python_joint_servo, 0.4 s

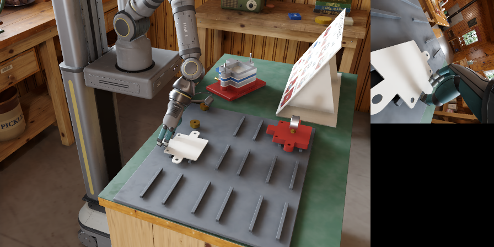R joints 9 38 -29 110 -42 34 89, 341 -325 24, -26 -2 -97, 0 -100 2, 29, tips 13 17 105, 18 59 106, 3 60 105. Torso joints 579. Base. Camera 728 -1112 657, -32 77 -55, 92 38 -1
arm.servo_j([0.159, 0.663, -0.504, 1.915, -0.740, 0.591, 1.561])
arm.gripper.move(0.029)
arm.move_thumb(0.013, 0.017, 0.105)
arm.move_index(0.018, 0.059, 0.106)
arm.move_middle(0.003, 0.060, 0.105)
torso.move(0.579)
base.move(0.000, 0.000, 0.000)

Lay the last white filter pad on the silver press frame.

arm.gripper.move(0.011)
arm.move_index(0.018, 0.055, 0.105)
arm.move_middle(0.003, 0.053, 0.105)
